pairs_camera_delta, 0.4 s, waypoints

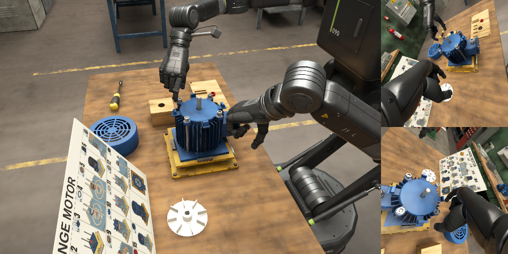R -36 -107 887, -4 76 64, -23 62 -75, 45, tips 15 4 125, 15 85 121, 6 44 75, -10 40 67, -21 39 60. L 132 29 683, 1 77 64, 72 43 -54, 22, tips 15 -21 124, 15 -72 125, 6 -44 74, -10 -40 66, -21 -39 59. Base. Camera 702, -1 -77 -64

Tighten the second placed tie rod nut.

R: position x=-2 y=+14 z=+12 rotation rx=+0.5 ry=-4.8 rz=-0.7 grip=-20 thumb thumb_x=+0 thumb_y=+14 thumb_z=-18 index index_x=+2 index_y=-17 index_z=-13 middle middle_x=+0 middle_y=+0 middle_z=+0 ring ring_x=+0 ring_y=+0 ring_z=+0 little little_x=+0 little_y=+0 little_z=+0 | L: position x=-1 y=+0 z=+0 rotation rx=+0.1 ry=+0.2 rz=-0.4 grip=-1 thumb thumb_x=+0 thumb_y=+0 thumb_z=+0 index index_x=+0 index_y=-2 index_z=+0 middle middle_x=+0 middle_y=+0 middle_z=+0 ring ring_x=+0 ring_y=+0 ring_z=+0 little little_x=+1 little_y=+0 little_z=+0 | base forward=+0 left=+0 turn_left=+0.0
